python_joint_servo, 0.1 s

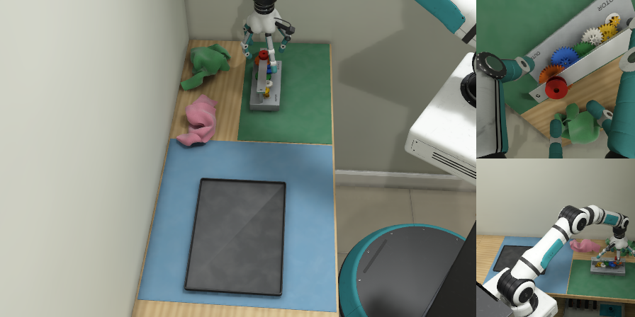R joints 4 62 65 0 53 -36, 738 -41 118, 0 0 -100, 84 54 0, 89, tips 0 -53 146, 112 -36 130, 31 42 147, -31 42 147, -113 -36 129. Torso joints 808. Camera -72 1106 1307, 40 -49 -78, -80 -60 -3
arm.servo_j([0.061, 1.086, 1.130, 0.000, 0.922, -0.631])
arm.gripper.move(0.089)
arm.move_thumb(0.000, -0.053, 0.146)
arm.move_index(0.112, -0.036, 0.130)
arm.move_middle(0.031, 0.042, 0.147)
arm.move_ring(-0.031, 0.042, 0.147)
arm.move_little(-0.113, -0.036, 0.129)
torso.move(0.808)

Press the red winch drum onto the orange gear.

arm.servo_j([0.060, 1.066, 1.137, 0.000, 0.936, -0.629])
arm.gripper.move(0.110)
arm.move_thumb(0.000, -0.065, 0.146)
arm.move_middle(0.038, 0.052, 0.147)
arm.move_ring(-0.038, 0.052, 0.147)
arm.move_little(-0.112, -0.036, 0.130)
